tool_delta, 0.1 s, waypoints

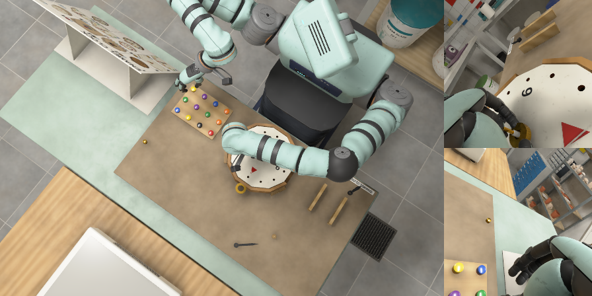R -81 1147 483, 0 100 0, -97 0 -26, 24, tips 12 21 105, 18 57 105, 3 58 106. L 148 1246 286, 0 100 1, -100 0 -1, 8, tips 15 -24 90, 15 -53 92, 5 -37 56. Base. Camera 1289, 1 97 24, 100 -1 0

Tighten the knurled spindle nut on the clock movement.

R501500500501500501501t500500500m501500500 L501500500500501530492t502479488i505522485m500500499 B500499500
